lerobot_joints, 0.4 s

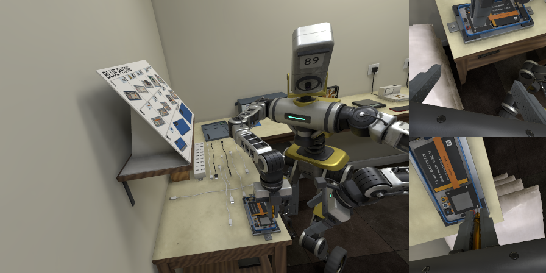R joints 92 -13 -92 53 -87 89 -163, 472 118 64, 0 0 -100, -75 66 0, 9. L joints 48 75 -50 120 98 -60 -29, 409 213 67, 25 -56 -79, -92 -40 0, 107. Torso joints 332. Base. Camera 899 425 612, -51 -75 -41, -77 62 -17
{"right_j1.pos": 92.2, "right_j2.pos": -12.7, "right_j3.pos": -92.2, "right_j4.pos": 53.2, "right_j5.pos": -86.6, "right_j6.pos": 89.2, "right_j7.pos": -162.8, "right_grip.pos": 8, "left_j1.pos": 48.4, "left_j2.pos": 74.7, "left_j3.pos": -50.2, "left_j4.pos": 120.0, "left_j5.pos": 98.4, "left_j6.pos": -60.2, "left_j7.pos": -29.4, "left_grip.pos": 98, "t1.pos": 331.9, "forward.pos": 0.0, "left.pos": 0.0, "turn_left.pos": 0.0}

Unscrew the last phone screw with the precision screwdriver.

{"right_j1.pos": 92.3, "right_j2.pos": -12.9, "right_j3.pos": -92.4, "right_j4.pos": 52.6, "right_j5.pos": -86.4, "right_j6.pos": 89.1, "right_j7.pos": -150.3, "right_grip.pos": 0, "left_j1.pos": 48.4, "left_j2.pos": 74.7, "left_j3.pos": -50.3, "left_j4.pos": 120.0, "left_j5.pos": 98.3, "left_j6.pos": -60.2, "left_j7.pos": -29.4, "left_grip.pos": 98, "t1.pos": 331.9, "forward.pos": -0.1, "left.pos": 0.0, "turn_left.pos": 0.0}
